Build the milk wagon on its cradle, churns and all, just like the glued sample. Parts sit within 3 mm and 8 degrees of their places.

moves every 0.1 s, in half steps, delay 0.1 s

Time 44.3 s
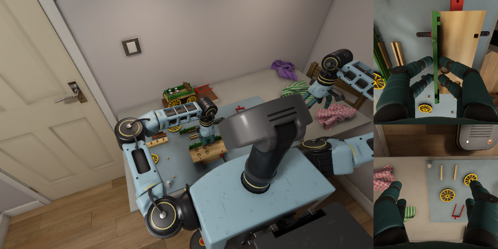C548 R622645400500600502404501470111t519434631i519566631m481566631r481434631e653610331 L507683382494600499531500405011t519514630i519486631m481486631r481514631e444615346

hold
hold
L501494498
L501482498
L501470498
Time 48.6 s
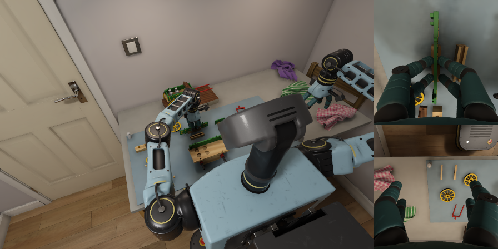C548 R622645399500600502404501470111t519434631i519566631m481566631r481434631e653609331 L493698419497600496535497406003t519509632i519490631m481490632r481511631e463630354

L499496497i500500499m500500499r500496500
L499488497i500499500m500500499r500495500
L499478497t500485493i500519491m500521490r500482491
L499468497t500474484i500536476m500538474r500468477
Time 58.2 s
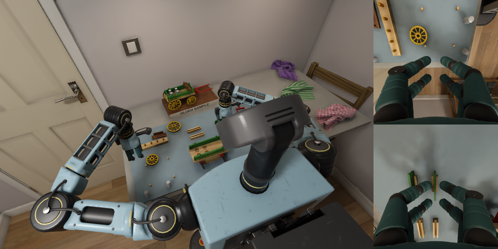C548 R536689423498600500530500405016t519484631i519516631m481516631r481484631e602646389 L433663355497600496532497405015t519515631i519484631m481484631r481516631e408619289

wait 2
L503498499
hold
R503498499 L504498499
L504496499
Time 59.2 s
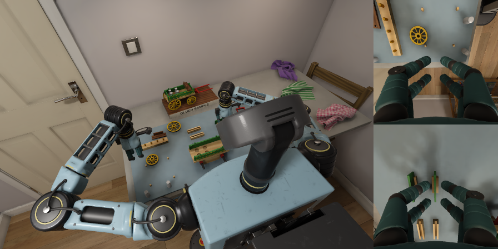C548 R536690424498600500530501405017t519483631i519517631m481517631r481483631e603646389 L433663355496600496532497405015t519515631i519484631m481484631r481516631e408619289

hold
R503508499 L501498498
R503516499499500502500
R503522499
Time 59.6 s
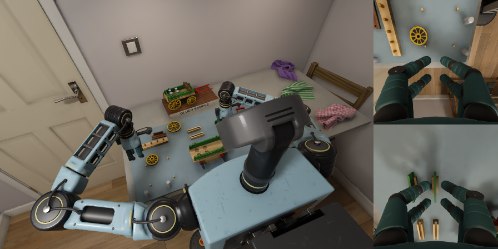C548 R536690424498600500530501405017t519483631i519517631m481517631r481483631e603646389 L433663355496600496532497405015t519515631i519484631m481484631r481516631e408619289

R504522499
hold
R503506499
hold
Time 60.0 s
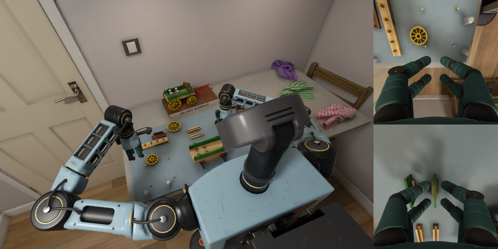C548 R536694424497600500530501405017t519483631i519517631m481517631r481483631e603648389 L433663355497600496532497405015t519515631i519484631m481484631r481516631e408619289

hold
R500500500t500505500i500495500m500494500r500506500
R500502500
Rt500505500i500495500m500494500r500506500
Rt500505500i500495500m500494500r500506500
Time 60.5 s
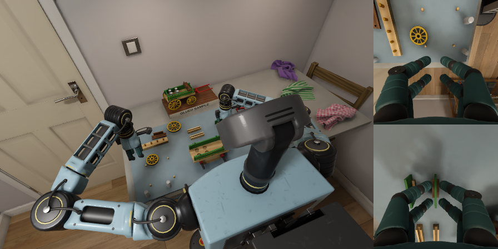C548 R536694424497600500530501405009t519487631i519513631m481512631r481488631e603648389 L433663355497600496532497405015t519515631i519484631m481484631r481516631e408619289

Rt500505500i500495500m500494500r500506500
Rt500505500i500495500m500494500r500506500
Ri500495500m500499499r500501499
Rt500512494i500482490m500480489r500520489
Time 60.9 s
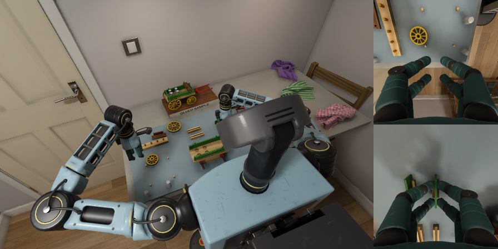C548 R536694424497600500530501405001t519492632i519509632m481509632r481491632e603648389 L433663355496600496532497405015t519515631i519484631m481484631r481516631e408619289

R501492498t500523485i500466475m500464474r500536474
R501484498t500531477i500457460m500456459r500544459
R501476498t500529478r500543460
R503474499
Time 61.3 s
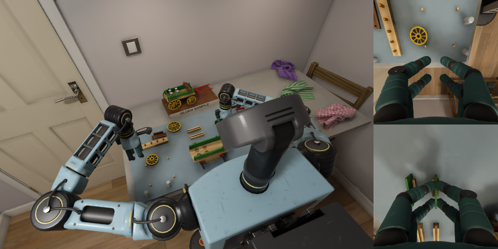C548 R536692424497600500530501405000t519494630i519507631m481507631r481494631e603647389 L433663355497600496532497405015t519515631i519484631m481484631r481516631e408619289

R502480501
hold
hold
R501498498
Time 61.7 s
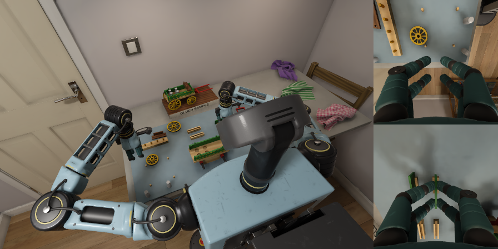C548 R536690424497600500530501405000t519494630i519507631m481507631r481494631e603646389 L433663355497600496532497405015t519515631i519484631m481484631r481516631e408619289

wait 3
R503480499502498501500
R503460497500492500500
R498434493499480502500
R491420484499464502500
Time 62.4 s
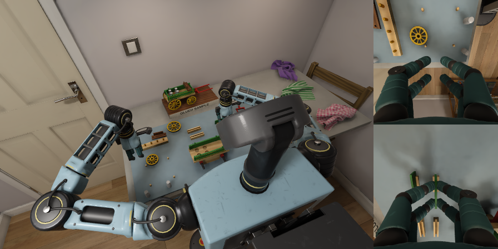C548 R536685424497600500532501405000t519494630i519507631m481507631r481494631e603644390 L433663355497600496532497405015t519515631i519484631m481484631r481516631e408619289

R476416471499452502500e485456512
R464424456497442501500e480438514
R451436439496434501500e472440514
R439448424496426501500e462442512
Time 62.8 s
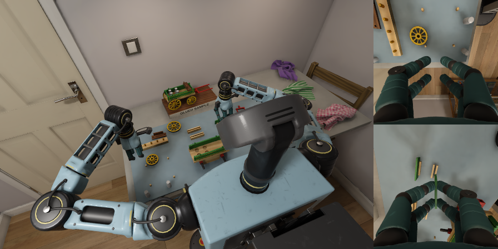C548 R532672419496600499558501419000t519494629i519507631m481507631r481494631e600635392 L433663355496600496532497405015t519515631i519484631m481484631r481516631e408619289

R428460409496420501500e450454510
R419472398496414501500e440454509 Le501496503
R415482390494410500500t500528480e428464505
R412488387494408500500
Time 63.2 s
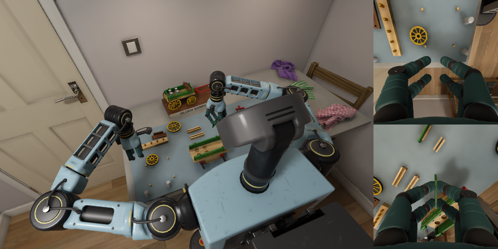C548 R519665404498600495590500455000t519494629i519507631m481507631r481494631e591627393 L433663355496600496532497405015t519515631i519484631m481484631r481516631e408619289

R410490387494408500500e408478496
R412492387494410500500e400470489
R418496394496422499500e402476483
R427502405496438499500
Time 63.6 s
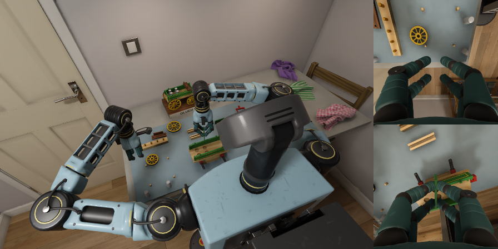C548 R504663385503600492600498509000t519494629i519507631m481507631r481494631e574622392 L433663355496600496532497405015t519515631i519484631m481484631r481516631e408619289

R445510426497462501500
R463516449497480501500
R483520471
R494522485
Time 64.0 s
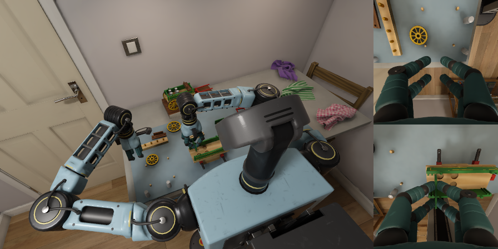C548 R494665373506599492595497531000t519494629i519507631m481507631r481494631e565623389 L433663355497600496532497405015t519515631i519484631m481484631r481516631e408619289

R500516494
hold
hold
hold
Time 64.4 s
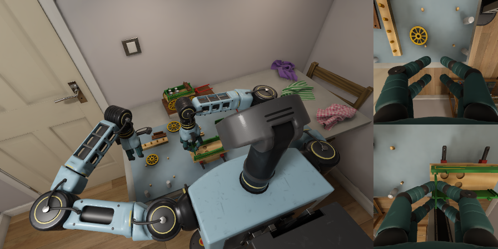C548 R494668372506599491595497531000t519494629i519507631m481507631r481494631e564624389 L433663355497600496532497405015t519515631i519484631m481484631r481516631e408619289

R501500498
R501500498500502500500
R499502497
R501502498
R503502499
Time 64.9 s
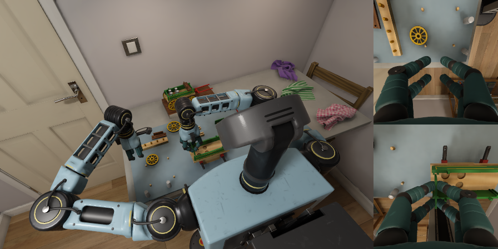C548 R493668372506599491595497531000t519494629i519507631m481507631r481494631e564624389 L433663355497600496532497405015t519515631i519484631m481484631r481516631e408619289

R506502500t500527481i500458460m500457459
hold
hold
hold
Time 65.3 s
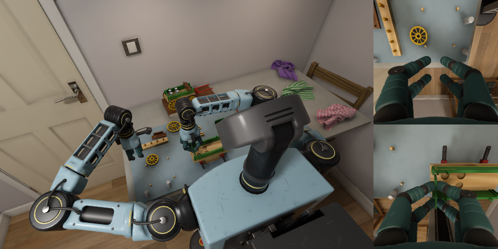C548 R494668372505599491595497531000t519494630i519507630m481507631r481494631e564624389 L433663355497600496532497405015t519515631i519484631m481484631r481516631e408619289

R503498499498502499500
R501496498
R501498498
R501500498
R504502499
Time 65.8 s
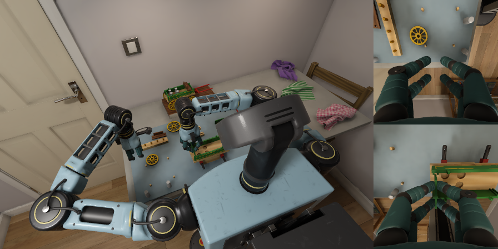C548 R494668372506599490595497530000t519494630i519507631m481507631r481494631e564624389 L433663355497600496532497405015t519515631i519484631m481484631r481516631e408619289

R507502498
R509502499
R506502500
hold
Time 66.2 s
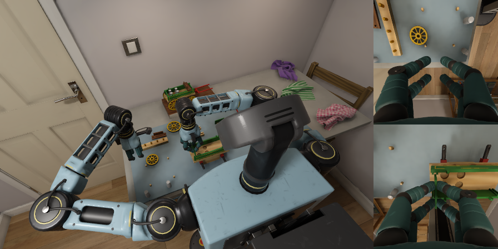C548 R494669372506599491595497530000t519494630i519507630m481507631r481494631e565625390 L433663355497600496532497405015t519515631i519484631m481484631r481516631e408619289

hold
hold
R499500502499504497500
R499500504499506496500
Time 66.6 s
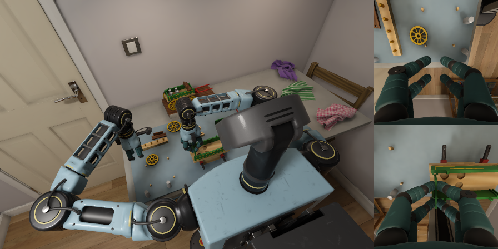C548 R494669373506599490596497529000t519494630i519507630m481507631r481494631e565625390 L433663355497600496532497405015t519515631i519484631m481484631r481516631e408619289

R499502504
hold
R504504501500498500500
R504504499500494500500
